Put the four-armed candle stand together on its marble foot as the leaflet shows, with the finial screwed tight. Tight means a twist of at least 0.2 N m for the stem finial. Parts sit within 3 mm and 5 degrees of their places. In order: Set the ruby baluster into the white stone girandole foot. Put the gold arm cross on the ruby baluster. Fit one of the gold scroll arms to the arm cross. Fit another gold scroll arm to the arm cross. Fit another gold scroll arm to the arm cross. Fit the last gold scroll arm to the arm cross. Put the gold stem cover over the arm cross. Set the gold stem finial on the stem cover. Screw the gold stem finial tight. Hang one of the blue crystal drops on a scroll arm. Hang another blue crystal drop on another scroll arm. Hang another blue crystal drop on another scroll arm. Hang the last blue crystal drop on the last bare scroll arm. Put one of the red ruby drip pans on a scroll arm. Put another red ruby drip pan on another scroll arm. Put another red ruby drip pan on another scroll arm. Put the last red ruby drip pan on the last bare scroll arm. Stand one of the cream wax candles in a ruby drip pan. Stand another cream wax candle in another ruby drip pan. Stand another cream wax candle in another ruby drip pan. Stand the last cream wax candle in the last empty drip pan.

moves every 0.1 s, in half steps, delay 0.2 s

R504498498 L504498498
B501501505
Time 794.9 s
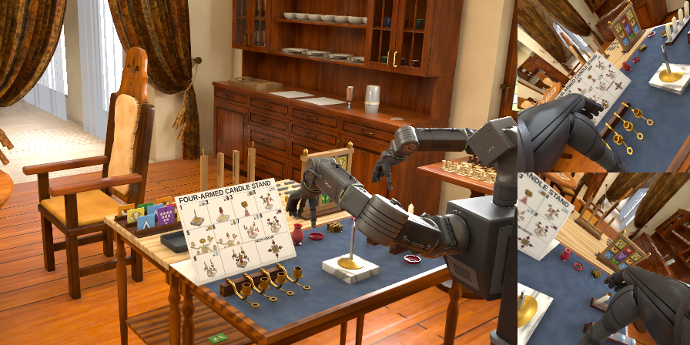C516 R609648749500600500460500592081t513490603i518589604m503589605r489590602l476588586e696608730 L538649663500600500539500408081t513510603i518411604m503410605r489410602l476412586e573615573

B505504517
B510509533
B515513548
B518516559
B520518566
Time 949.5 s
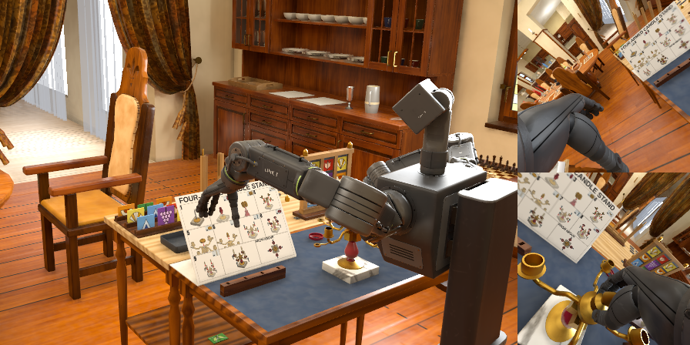C516 R585675733500600497456503590019t510524604i520556605m505555605r492534548l482534543e665609736 L482623591500600500571500430081t513510603i518411604m503410605r489410602l476412586e548588521

R504496505507644495500t506509498r499501499e330394441
R503496503505648496500e352426436
R503496501504628498500e391460452
R501498502504584498500
R501498502502542499500t504512497i499495499m499497499r500501500
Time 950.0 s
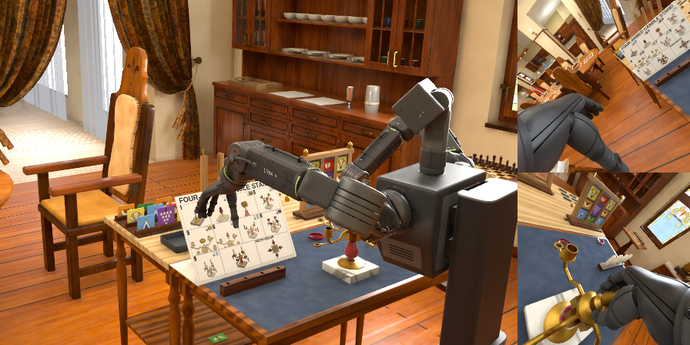C516 R586675733500600499557501582019t512523604i520555605m505554604r491535547l482535543e626582727 L481623590500600500571500430081t513510603i518411604m503410605r489410602l476412586e548588521

hold
hold
hold
Rt503509498i499496499
R503498503500492500500t501504500i500498500m500499500
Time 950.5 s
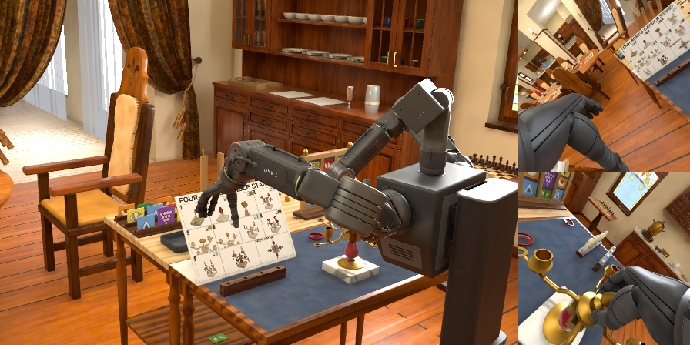C516 R586674733500600500577500564019t512523604i520555605m504554604r491536547l482535543e623582726 L481623591500600500571500430081t513510603i518411604m503410605r489410602l476412586e548588521

R503498503500454500500t500499500i500501500m500501500
R503498501500410500500t500499500i500501500e545492509
R502498499500376500500t500499500i500502500m500502500e578502523
R503498497500360500500t500499500i500503500m500503500e612522536
R503498497501356502500t500497500i500504500m500504500e643546542
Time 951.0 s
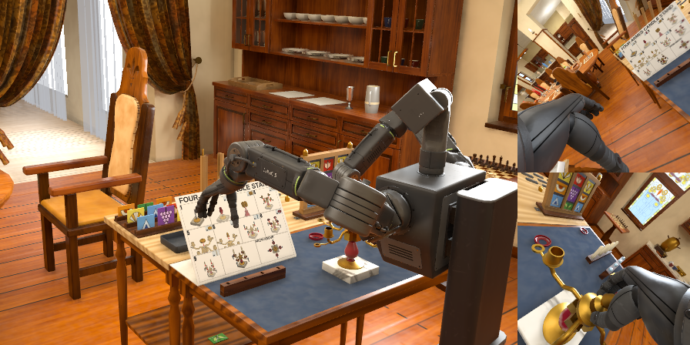C516 R585674734501600500555500584023t512520605i520556605m504555605r491536547l482535543e625581726 L481623591501600500571500430081t513510603i518411604m503410605r489410602l476412586e548588521

R504498498501354502500t500497499e668568540
R504498498501354502500r500500501l500500501e687594527
R504498498501352502500t501500500i500501500m501502500r500500503l500499503e692616509
R504500498502352504500r500499503e680628491
R504500500500354504500r500498505l500498504e646618479
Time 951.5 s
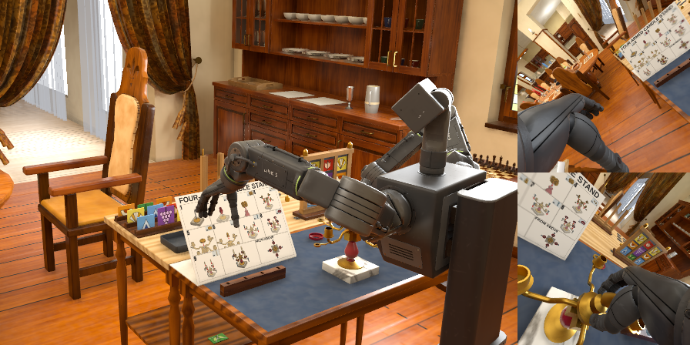C516 R585674733502600499449502586030t512517604i520560605m505559605r491536548l482535544e661594734 L481623591500600500571500430081t513510603i518411604m503410605r489410602l476412586e548589521

R504498505500360504500r500500503l500500503e600594478
R502496505501366506500r500501503e561572484
R501496506501370506500r500500502l501500501e524550496
R501496506499370507500r500499502l501499502
R500496504496366506500r500499502
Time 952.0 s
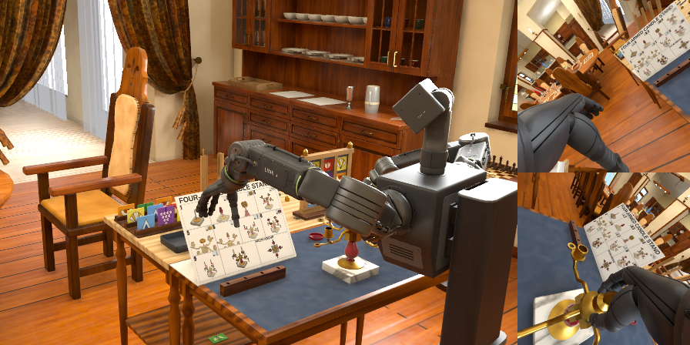C516 R586675733504600500401503514030t513518605i520561605m505561605r492535553l482534548e679610731 L481623591500600500571500430081t513510603i518411604m503410605r489410602l476412586e548588521

R498496501495360504500
R497494497495356504500m500500501
R497494497495354504500e394492531
R498496496495358504500
R497496497496364502500e377468519
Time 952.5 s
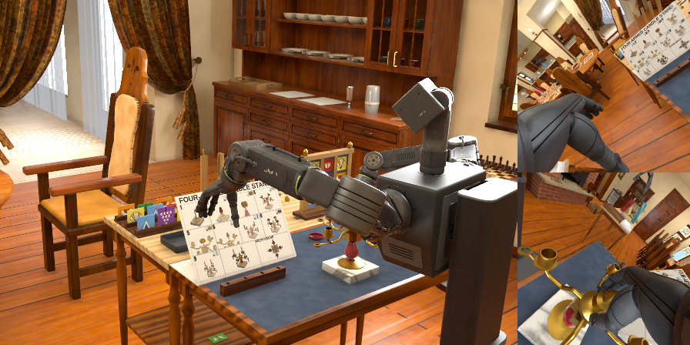C516 R586675734502600501431502427031t513518605i520561605m505561605r492534555l482533550e671614735 L481623591500600500571500430081t513510603i518411604m503410605r489410602l476412586e548588521

R498498496498380501500e369426505
R499496498499418498500e398424497
R503496501501456497500
R503496503
hold
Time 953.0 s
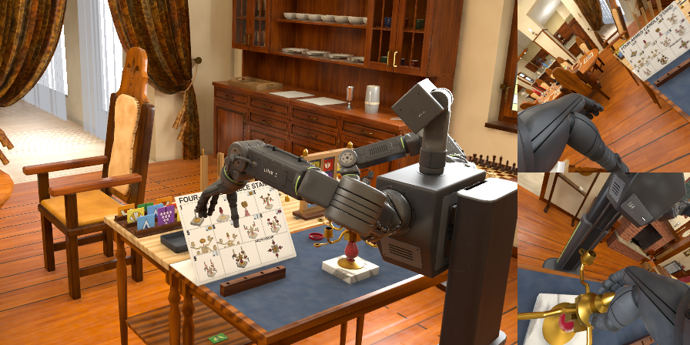C516 R585675733500600499506499400031t513518605i520561605m505561606r492534555l482533550e648606738 L481623591500600500571500430081t513510603i518411604m503410605r489410602l476412586e548588520

hold
Rt500501500i500499500m500498500
Rt500505500i500495500m500494500
R501498497
Rt500505500i500495500m500494500
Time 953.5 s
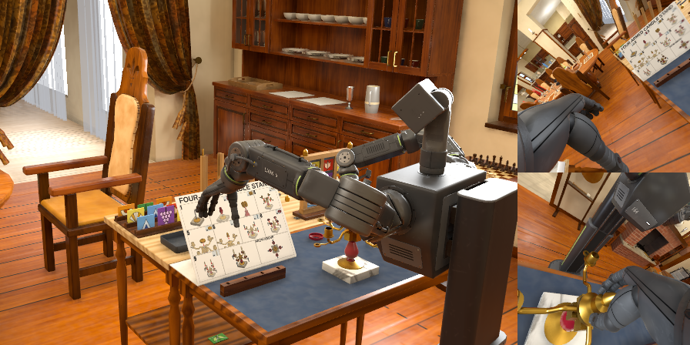C516 R585674733501600500510500401029t513518605i520560605m505560606r492534555l482533550e645603738 L481623591500600500571500430081t513510603i518411604m503410605r489410602l476412586e548588520

R504498498501508502500t500505500i500499500m500499499
R502500499501546502500t500502500i500498500m500498499
R502500499501590502500t500507498i500496499m500496498r500500499l500500499e585528500
R504500498500624500500t501511497i499494498m500493498r500500497l500500498e622550494
R504500500501640502500t502512496i499494498l501500498
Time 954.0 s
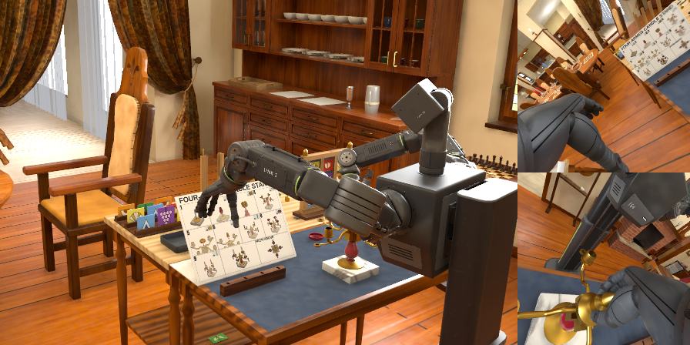C516 R585674733500600501498501400021t512522605i520557606m505556605r492534555l482533550e647603738 L481623591500600500571500430081t513510603i518411604m503410605r489410602l476412586e548588520

R504498500499646503500t503512497l501500498
R504496500499646503500t504511497r500500498l501500498e619532467
R502498499499646503500r500500498
R502498499500642504500t504510497r500500498l500500498e577526471
R501496497500638504500e558526479
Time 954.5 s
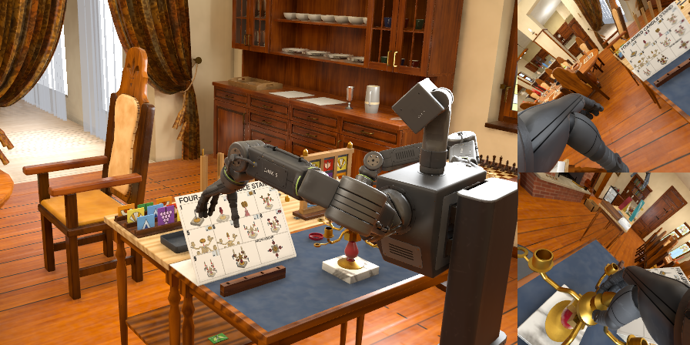C516 R585675733502600502416503445019t511524604i520556605m505555605r492534552l483533547e670610735 L481623591500600500571500430081t513510603i518411604m503410605r489410602l476412586e548588520

R501496497501636506500i499493498r500500498l500500498
R501498497501638506500
R499498498503642507500
R499496498505646507500r500501498l500501499e429488531
R497496499504648505500e383464538
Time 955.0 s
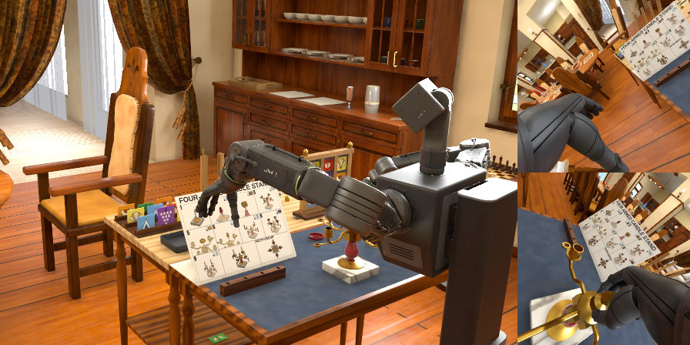C516 R586675733503600499408503538019t512524604i520556605m505555605r492534549l482533544e680615731 L481623591500600500571500430081t513510603i518411604m503410605r489410602l476412586e548588521

R497498497503642503500e345402531
R497498499503632501500e324356507
R503496503506628499500e316338478
R504494505507634497500t507510498i499494499r499501499l500501500e317358456
R504496505507640495500e328388442
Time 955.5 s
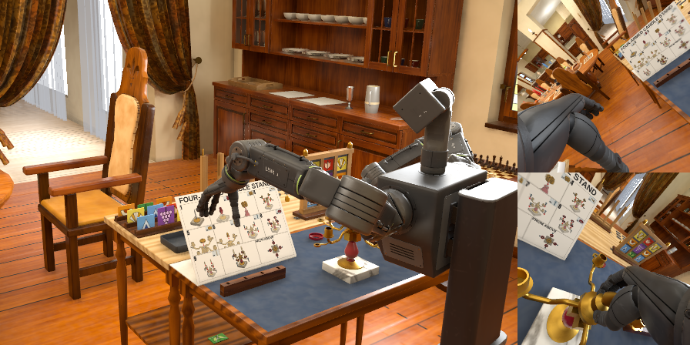C516 R585675733499600497479503598019t510524604i520556605m505555605r492535548l482534543e659604737 L482623591500600500571500430081t513510603i518411604m503410605r489410602l476412586e548588521

R503496503505646496500e347418436
R502496504504634498500e383452449
R501496502504594498500
hold
R502498504502520499500
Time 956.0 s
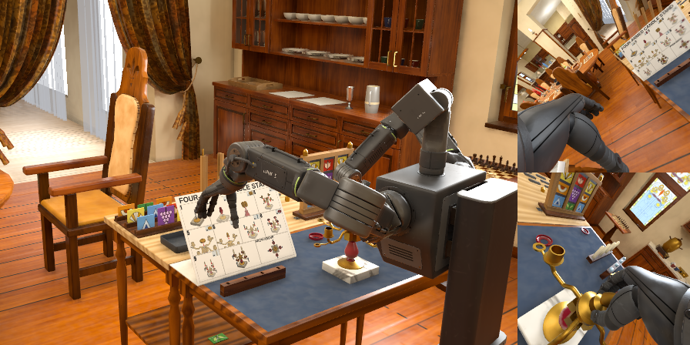C516 R586675733500600500567500574019t512522604i520555605m505553605r491536547l482535543e627582727 L481623590500600500571500430081t513510603i518411604m503410605r489410602l476412586e548589520

hold
hold
R502498504500500500500i500496499m500498499r500501500
R502498504500492500500t502505499i500498499m500499499
R501498502500452500500t500499500i500501500m500501500r500499500
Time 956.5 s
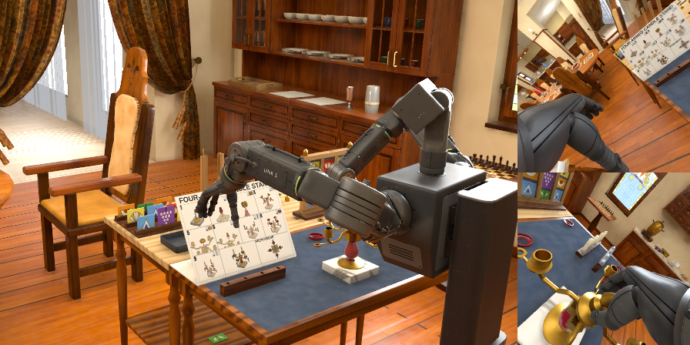C516 R586674733500600500577500564019t512522604i520555605m505553605r491536547l482535543e623582726 L481623591500600500571500430081t513510603i518411604m503410605r489410602l476412586e548588520

R501500502500410500500r500499500e543492509
R503500501500376500500t500498500i500502500m500502500e578504523
R502500499500360500500t500498500i500502500m500502500e612524536
R503498497500356500500t500497500i500504500m500504500e643546542
R503498497501354502500t500497500i500504500m500505500r500500501l500500501e667568538
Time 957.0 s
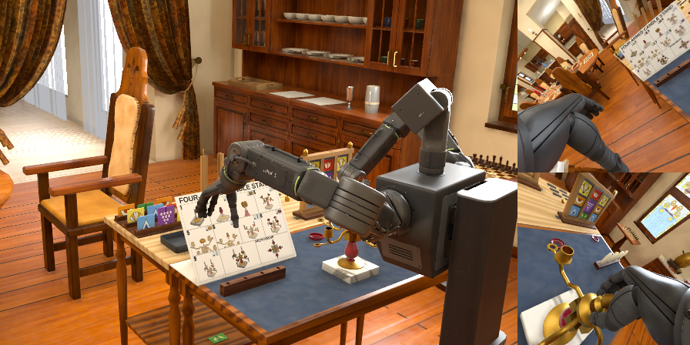C516 R585675734501600500528500596025t512519605i520557605m505556605r491535547l482535543e633582729 L481623591501600500571500430081t513510603i518411604m503410605r489410602l476412586e548589521

R503498497501354502500t500499500r500499505l500498505e685592528
R503498497501352502500e690616510
R504498498501354502500m500501500l500499502e676626493
R505498502502354504500r500500502l501500501e648618479
R506498504502360504500r500500502l501500501e601596477
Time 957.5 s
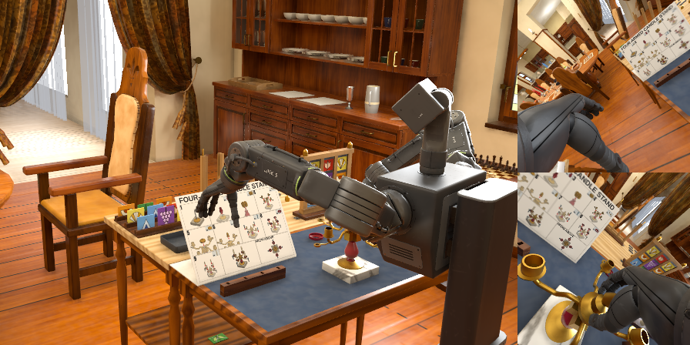C516 R585675733502600498432503574031t512517605i520561605m505561605r491534552l481533548e667599734 L481623591500600500571500430081t513510603i518411604m503410605r489410602l476412586e548589520

R505498507501366506500e563572483
R502496505501370506500r500500502l500500501e520550496
R501496506499370507500l500500501
R497494503496366506500l500500501
R496494502495360504500
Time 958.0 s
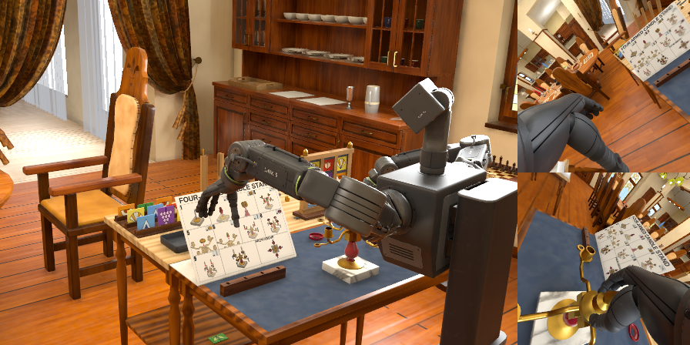C516 R586675733503600501401503488032t512517605i520561605m505561605r491534555l482533549e680613731 L481623591500600500571500430081t513510603i518411604m503410605r489410602l476412586e548588521

R497494497495356504500
R498494496495354504500e392494532
R498496496495358502500
R498498496496364502500e375468520
R498498496497380499500e372432506
